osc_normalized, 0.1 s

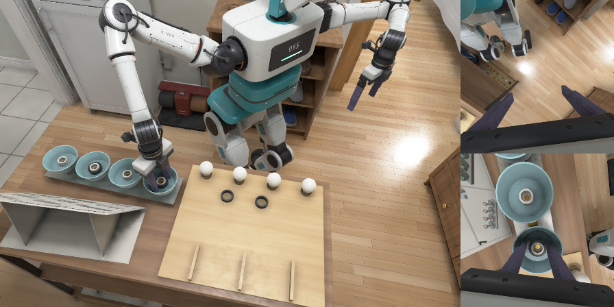R 146 -555 70, 0 0 -100, -33 94 0, 54. L 344 250 163, 0 0 -100, 0 100 0, 128. Base. Camera 695 -714 935, -46 39 -79, 61 79 3

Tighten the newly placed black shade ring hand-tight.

[0.000, 0.000, 0.000, 0.000, 0.000, 0.000, 0.07, 0.000, 0.000, 0.000, 0.000, 0.000, 0.000, -1.00, 0.000, 0.000, 0.000]
